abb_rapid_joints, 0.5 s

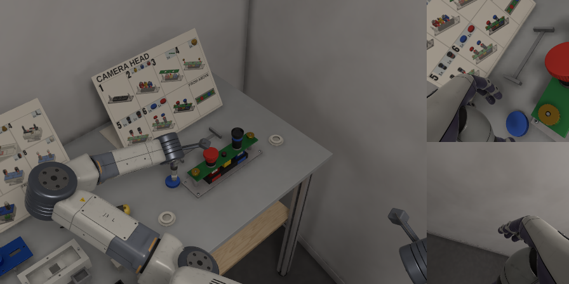R joints 117 13 -83 93 -100 96 -101, 519 42 274, 0 0 -100, 100 0 0, 96, tips 15 -12 123, 21 106 124, 4 106 125, -13 107 122, -28 104 102. L joints 65 144 -83 123 65 -60 80, 130 677 75, 0 0 -100, -6 -100 0, 62, tips 15 -8 125, 24 -85 125, 6 -85 126, -10 -40 66, -21 -39 60. Torso joints 605. Base. Camera -17 -206 1097, 21 67 -72, 95 -30 0
T_ROB_R: MoveAbsJ [116.9,13.0,-82.7,93.4,-99.5,95.5,-100.7], vmax, fine, tool0;
T_ROB_R: g_MoveTo 96.0;
T_ROB_R: Set_thumb [15.0,-11.9,123.1];
T_ROB_R: Set_index [21.1,105.6,124.2];
T_ROB_R: Set_middle [4.0,106.2,125.3];
T_ROB_R: Set_ring [-12.5,106.7,121.6];
T_ROB_R: Set_little [-28.1,104.4,102.2];
T_ROB_L: MoveAbsJ [64.6,144.4,-82.7,122.9,64.8,-60.4,80.4], vmax, fine, tool0;
T_ROB_L: g_MoveTo 62.4;
T_ROB_L: Set_thumb [14.8,-8.0,124.6];
T_ROB_L: Set_index [23.7,-85.5,125.1];
T_ROB_L: Set_middle [6.2,-85.3,125.6];
T_ROB_L: Set_ring [-9.7,-40.3,65.8];
T_ROB_L: Set_little [-21.4,-38.7,59.5];
Set_torso [605.4];
Set_base [0.0,0.0,0.0];

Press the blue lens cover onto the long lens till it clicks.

T_ROB_R: MoveAbsJ [116.9,13.0,-82.7,93.3,-99.5,95.5,-100.7], vmax, fine, tool0;
T_ROB_L: MoveAbsJ [64.1,142.9,-83.7,123.1,62.7,-62.9,85.9], vmax, fine, tool0;
T_ROB_L: g_MoveTo 62.3;
T_ROB_L: Set_thumb [14.7,-8.1,124.6];
T_ROB_L: Set_index [23.7,-85.3,125.1];
T_ROB_L: Set_middle [6.2,-86.0,125.5];
T_ROB_L: Set_ring [-9.8,-40.4,65.4];
T_ROB_L: Set_little [-21.0,-38.9,59.7];
Set_base [-0.1,-0.1,0.0];
